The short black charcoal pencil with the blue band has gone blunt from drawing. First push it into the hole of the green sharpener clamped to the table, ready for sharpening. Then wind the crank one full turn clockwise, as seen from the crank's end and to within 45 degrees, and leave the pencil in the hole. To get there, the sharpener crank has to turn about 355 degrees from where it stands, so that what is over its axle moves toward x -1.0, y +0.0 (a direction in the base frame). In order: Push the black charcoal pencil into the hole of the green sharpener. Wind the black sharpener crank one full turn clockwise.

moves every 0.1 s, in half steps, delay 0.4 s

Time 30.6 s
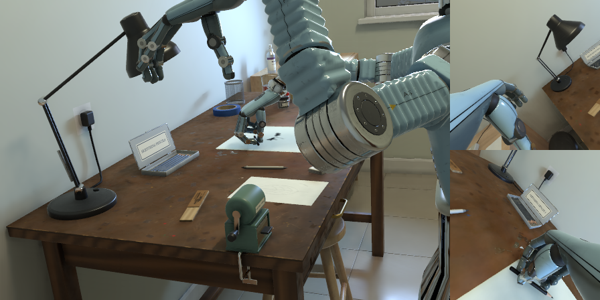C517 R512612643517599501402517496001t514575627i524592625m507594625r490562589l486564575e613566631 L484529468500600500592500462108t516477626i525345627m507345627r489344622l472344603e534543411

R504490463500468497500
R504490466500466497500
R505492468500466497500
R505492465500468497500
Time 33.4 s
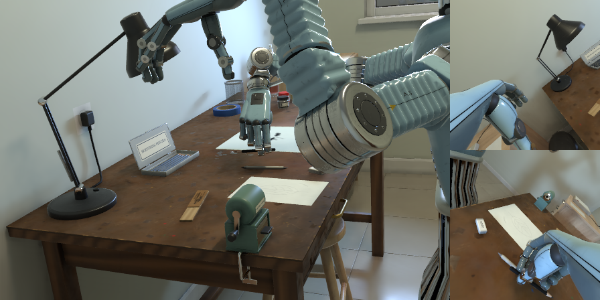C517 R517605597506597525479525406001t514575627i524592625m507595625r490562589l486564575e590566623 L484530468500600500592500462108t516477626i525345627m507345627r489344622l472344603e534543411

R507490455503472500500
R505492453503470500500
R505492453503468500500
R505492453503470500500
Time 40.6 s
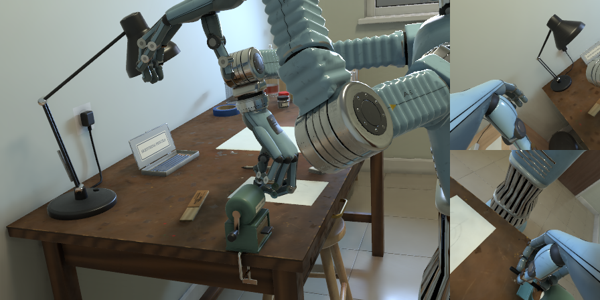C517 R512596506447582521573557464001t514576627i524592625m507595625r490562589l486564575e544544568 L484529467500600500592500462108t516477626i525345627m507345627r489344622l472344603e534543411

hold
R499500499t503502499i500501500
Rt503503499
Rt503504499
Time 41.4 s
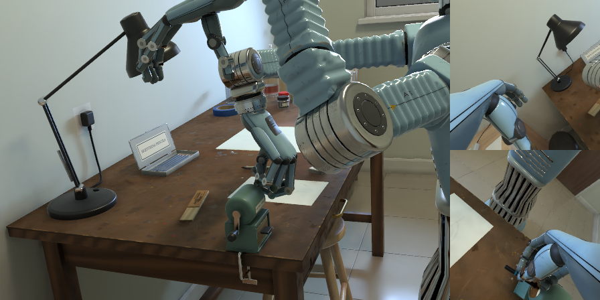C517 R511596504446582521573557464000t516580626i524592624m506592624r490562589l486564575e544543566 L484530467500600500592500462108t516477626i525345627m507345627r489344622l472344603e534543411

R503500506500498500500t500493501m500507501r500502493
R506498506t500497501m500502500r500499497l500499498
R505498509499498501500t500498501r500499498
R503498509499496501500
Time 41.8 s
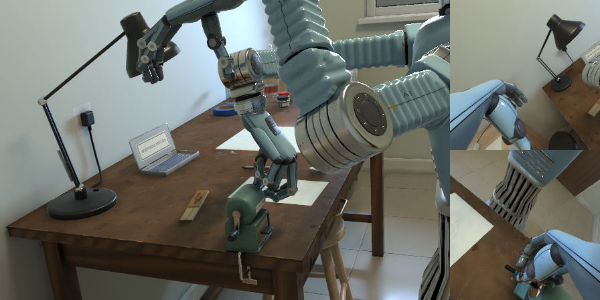C517 R511597504447582520574557464014t517575626i525606627m506605627r490562577l481563566e544543566 L484530467500600500592500462108t516477626i525345627m507345627r489344622l472344603e534543411

R504498507499496501500t500501500
R504498504497496500500t500501499
R501498504
R501500504500498500500
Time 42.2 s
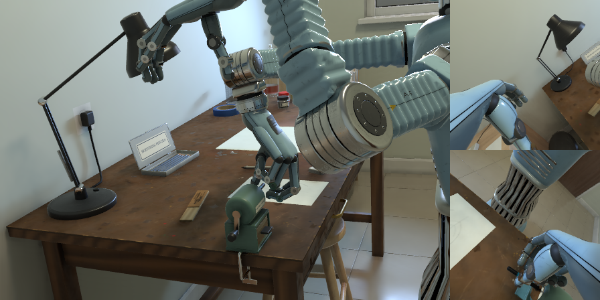C517 R512596506446582519574557465023t516569628i525609627m506609627r491563573l480561563e544543568 L484530467500600500592500462108t516477626i525345627m507345627r489344622l472344603e534543411

R500502503
R499504501
R499506501
R497506503
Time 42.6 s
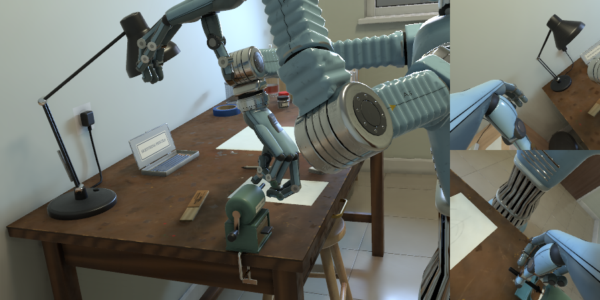C517 R512596507445582516575557466023t516569628i525609627m506609627r491563573l480561563e545544570 L484530468500600500592500462108t516477626i525345627m507345627r489344622l472344603e534543411

R496504501
R497504500
R497502500
R497502500
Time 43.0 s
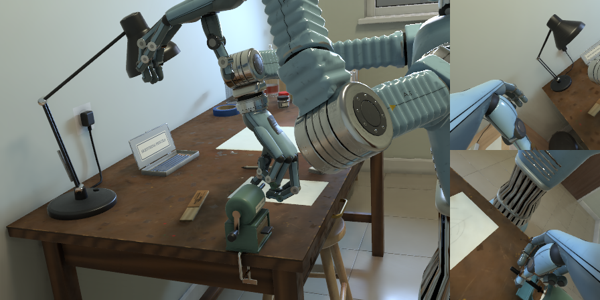C517 R512597507445582516575557466023t516569627i525609627m506609627r491563573l480561563e545544570 L484530467500600500592500462108t516477626i525345627m507345627r489344622l472344603e534543411

hold
hold
hold
Rt500504499i500495500m500495500
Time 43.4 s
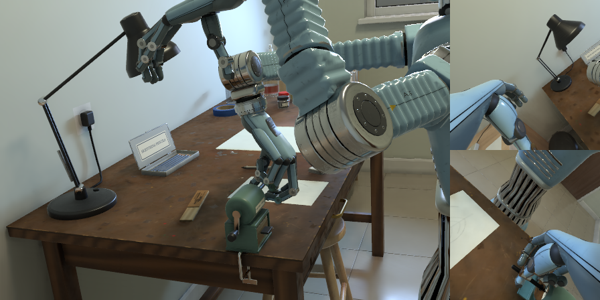C517 R511598507445582516575557466023t516570627i525609627m506609627r491563573l480561563e544545569 L484530467500600500592500462108t516477626i525345627m507345627r489344622l472344603e534543411

hold
R500500503t500504499i500495500m500495500
Ri500495500m500496500
Ri500495500m500496500
Ri500495500m500496501
Rt500505499i500496500m500496500
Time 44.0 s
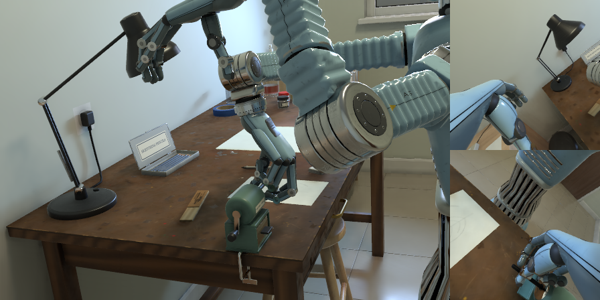C517 R511598507445582516575557466016t516572627i525605627m506605627r491563573l480561563e544545569 L484530467500600500592500462108t516477626i525345627m507345627r489344622l472344603e534543411

Rt500505500i500495500m500496500
Rt500502500i501500500m500495500
Rt500501499i500499499m500499499r500500499l500500499
Rt501505497i499497498m500498498r500500496l500500497
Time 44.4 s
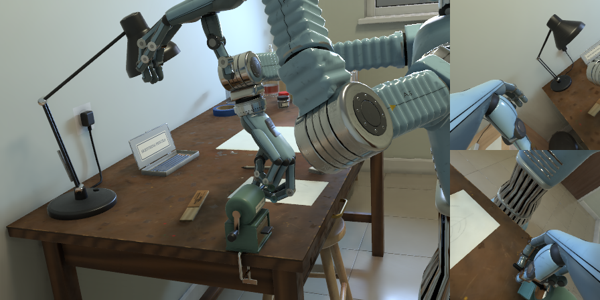C517 R511598507445582516575557466008t516575626i525599627m506600627r491563573l480561563e545545569 L484530467500600500592500462108t516477626i525345627m507345627r489344622l472344603e534543411

Rt501510496i498494498m500496498l501500496
Rt501510496m500495498r500500496
Ri499494499r500500496l501500497
Rm500495498r500500496l501500497
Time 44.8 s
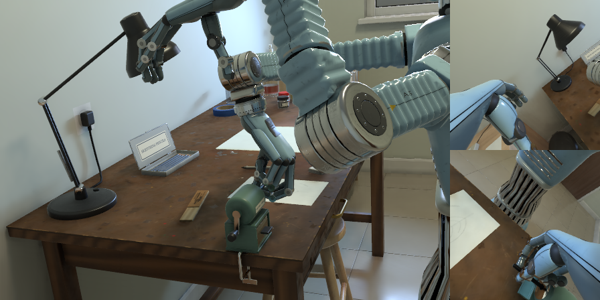C517 R511598507445582516575557466005t516576627i526598627m506597628r491563572l480561563e545545569 L484530467500600500592500462108t516477626i525345627m507345627r489344622l472344603e534543411

Rr500500496l500500497
Rt500505498i499497499r499500496l500500497
Rr499500496l500500497
Rr499500496l500500497
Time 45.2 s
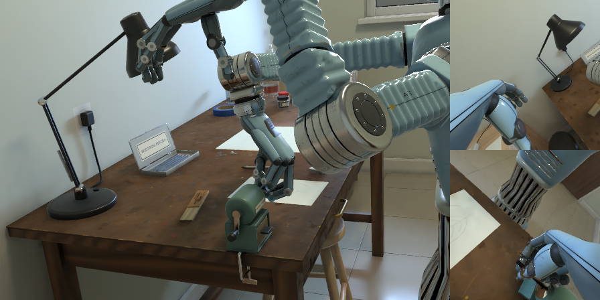C517 R510599508445582516575557466000t517582624i525594626m507596626r491562568l480561558e544545569 L484530468500600500592500462108t516477626i525345627m507345627r489344622l472344603e534543411

Rl500501497
Rr500501498l500501497
Rr500502498
hold
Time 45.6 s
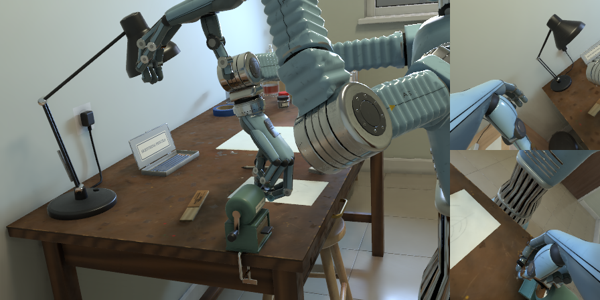C517 R510599508445582516575557466000t516582624i525593626m507595626r491561563l479562554e544545569 L484530468500600500592500462108t516477626i525345627m507345627r489344622l472344603e534543411

Rt501504499i500499500m499498499r500501500l501499501
Rt500498501i501506500m500505500r500500505l501498504
Rt500490503i502513501m500512501r500500511l502498508
Rt500488503i501514501m500513501l501499509
Rt501493502i500510501m500509501
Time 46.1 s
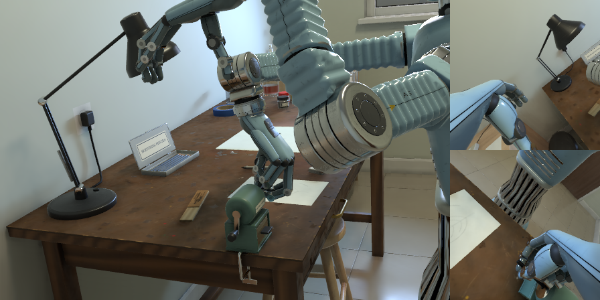C517 R510599508445582516575557466000t516582624i524593626m507594626r491563559l478563551e545545569 L484530468500600500592500462108t516477626i525345627m507345627r489344622l472344603e534543411

Rt500495500m500504500r500500503l501500503
Rt500498500r500500502l501500502
hold
Rt499498501
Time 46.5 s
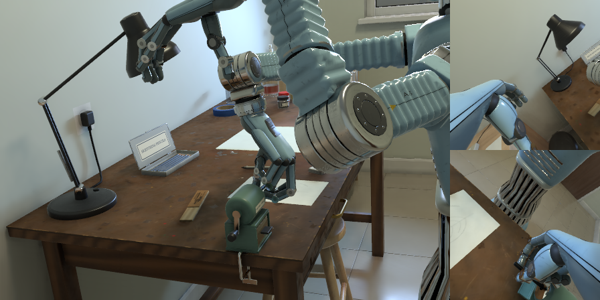C517 R511598507445582516575557466014t516574627i526604627m507605627r491562568l479561559e545545569 L484530467500600500592500462108t516477626i525345627m507345627r489344622l472344603e534543411

hold
Rt500501500
hold
R503500503
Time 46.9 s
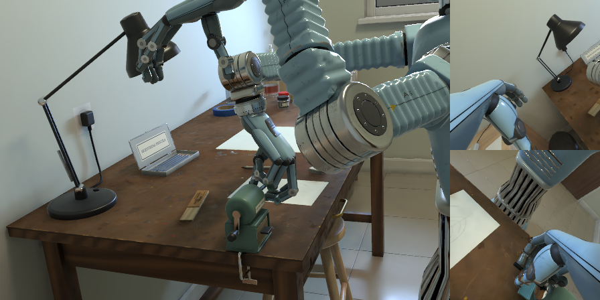C517 R511598507445582516575557466023t516569628i526609627m507609627r491563571l480560563e545545569 L484530467500600500592500462108t516477626i525345627m507345627r489344622l472344603e534543411

R505500509
R508500514
R509502521
R513502526
